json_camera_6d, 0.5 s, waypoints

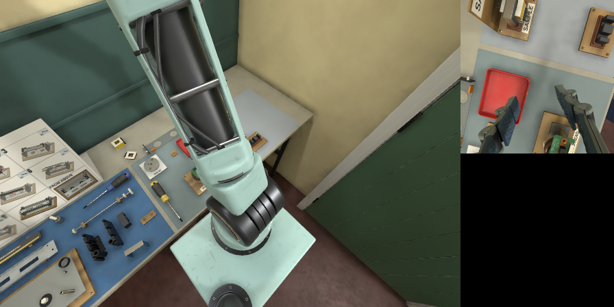R -81 -101 758, 4 41 91, 95 26 -16, 60. Base. Camera 744, 0 -52 -85
{"arm": {"position": [-0.081, -0.101, 0.758], "rotation": [0.299, -0.874, 0.383, 0.954, 0.257, -0.158], "gripper": 0.060}, "base": [0.000, 0.000, 0.000]}

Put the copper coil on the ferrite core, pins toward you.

{"arm": {"position": [-0.221, -0.089, 0.754], "rotation": [0.764, -0.582, 0.281, 0.644, 0.654, -0.398], "gripper": 0.055}, "base": [0.000, 0.000, 0.000]}
